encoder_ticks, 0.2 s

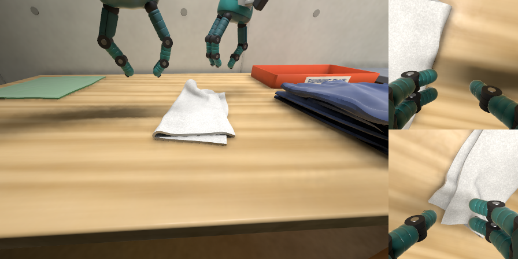R joints 104 39 -59 63 -90 95 106, 613 -78 102, -6 16 -99, -49 86 17, 35, tips 0 -27 145, 12 25 147, -12 25 147. L joints 99 52 -58 107 86 -100 -4, 486 98 107, 6 0 -100, -18 98 -1, 35, tips 0 27 146, 12 -26 147, -12 -25 147. Torso joints 405. Base. Head 0 32. Camera 188 0 154, 85 0 -53, 0 -100 0
3231,2492,1376,2759,1020,3129,3254,35,0,-27,145,12,25,147,-12,25,147,3170,2636,1387,3262,3023,913,1997,35,0,27,146,12,-26,147,-12,-25,147,405,0,0,2048,2049,2413

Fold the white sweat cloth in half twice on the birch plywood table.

3267,2454,1352,2704,1002,3150,3142,35,0,-27,146,12,25,147,-12,25,147,3169,2637,1387,3263,3023,914,1997,35,0,27,146,12,-25,147,-12,-25,146,405,0,0,2048,2049,2413
